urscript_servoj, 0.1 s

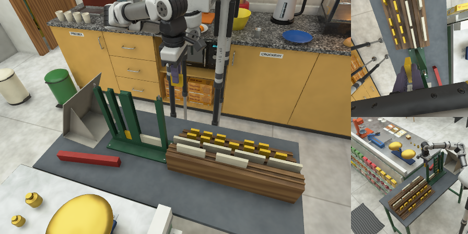R joints 44 112 -67 101 -63 106 -25, 670 92 390, 0 0 -100, 100 0 0, 11. Torso joints 685. Base. Camera 1222 302 803, -65 -27 -71, -32 95 -6
servoj([0.7691, 1.9619, -1.1705, 1.7543, -1.0919, 1.8549, -0.4345])
rq_move(230)
set_torso([0.685])
set_base([0.000, 0.000, 0.0000])

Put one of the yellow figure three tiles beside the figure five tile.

servoj([0.8566, 1.9468, -1.1391, 1.7264, -1.1061, 1.9042, -0.5375])
rq_move(255)
